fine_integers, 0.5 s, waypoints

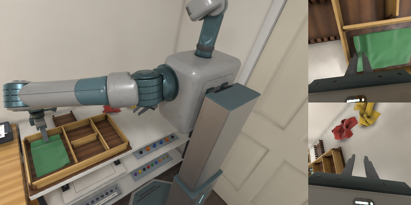R 494 -28 79, 47 33 -82, -43 -72 -54, 34. L 585 557 36, -6 0 -100, -100 1 6, 17. Base. Camera -319 550 855, 62 -56 -56, -60 -79 12
49409,-2826,7924,-24907,7850,-5044,3424,58521,55652,3552,21763,-22007,-594,1714,0,0,0

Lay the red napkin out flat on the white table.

49418,-2829,7913,-24905,7851,-5042,3424,56968,55613,7589,21984,-22247,-191,1657,-1,11,2
